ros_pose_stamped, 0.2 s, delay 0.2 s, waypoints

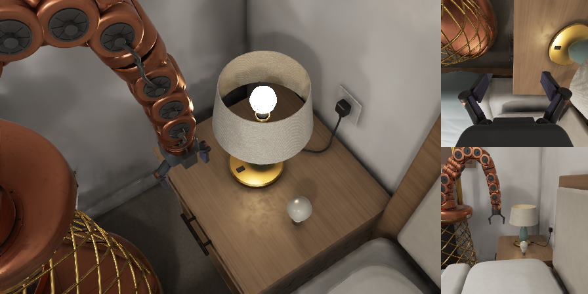R 373 254 192, 0 0 -100, 66 75 0, 96. Camera 615 -229 1129, -16 51 -85, 97 22 -5
pose: {position: {x: 0.3731, y: 0.2536, z: 0.1915}, orientation: {x: -0.355, y: -0.935, z: -0.002, w: 0.001}}
gripper: {position: 0.0960}

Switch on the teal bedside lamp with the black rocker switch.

finished: true
